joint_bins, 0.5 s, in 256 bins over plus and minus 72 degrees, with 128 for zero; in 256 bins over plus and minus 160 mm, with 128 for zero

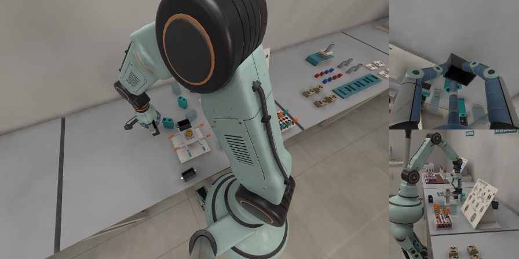R joints -29 24 104 -5 45 33, 419 231 116, 1 0 -100, 100 -2 1, 33, tips 0 -22 144, 24 11 146, -22 11 146. Torso joints 291. Base. Camera 32 183 665, 45 -21 -87, -42 -91 0

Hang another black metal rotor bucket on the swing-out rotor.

128 93 156 128 135 127 33 128 128 128 128 128 128 128 128 128 128 128 128 128
